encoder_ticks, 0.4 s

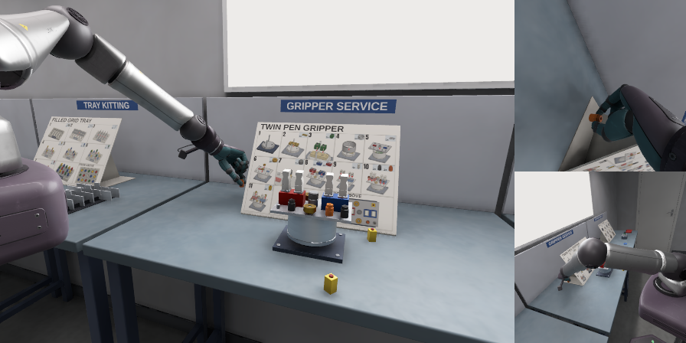R joints -47 70 -45 78 4 10 9, 701 123 73, 15 -54 -83, 96 27 0, 2, tips 15 35 124, 16 60 125, 7 44 67, -9 40 60, -21 39 54. Torso joints 786. Base. Camera 38 -441 311, 78 59 -23, 60 -80 1
1508,2848,1537,2936,2094,2159,2153,2,15,35,124,16,60,125,7,44,67,-9,40,60,-21,39,54,786,0,0,2048

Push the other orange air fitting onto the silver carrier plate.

1554,2568,1622,3104,1984,2113,1973,0,16,45,121,18,49,121,7,44,63,-10,41,57,-21,40,52,786,0,0,2048
